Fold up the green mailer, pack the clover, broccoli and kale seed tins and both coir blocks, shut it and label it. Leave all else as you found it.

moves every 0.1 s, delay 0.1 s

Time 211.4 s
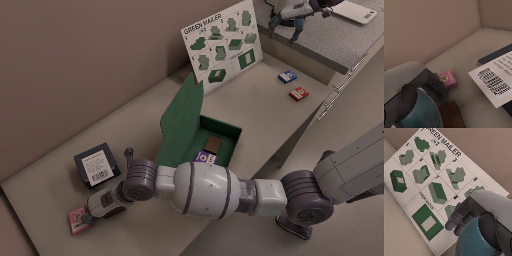C553 R606663497494600503410493543067t521514653i530602655m505602655e737590533 L437701319491598519589500545102t521503653i530381654m505380654e579664312

hold
hold
hold
Lt500497500i500504500m500504500
Lt500495500i500506500m500506500
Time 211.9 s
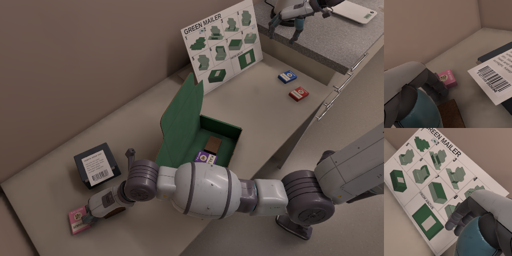C553 R607663498494600503410493543067t521514653i530602655m505602655e737590533 L437701319489598518589501545102t521503653i530381654m506381654e580664312

Lt500495500
Lt500495500i500506500m500506501
Lt500495500i500506500m500506501
Lt500496500i500506500
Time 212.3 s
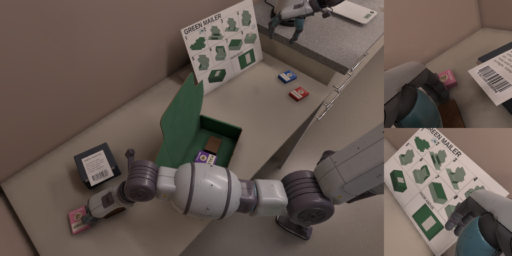C553 R607663497494600503410493543067t521514653i530602655m505602655e737590533 L437701319489598518589502545093t521497653i529387654m506382654e580664312

Lt500496500i500506500
Lt500496500i500506500
Lt500496500i500506500
Lt500496500i500505500
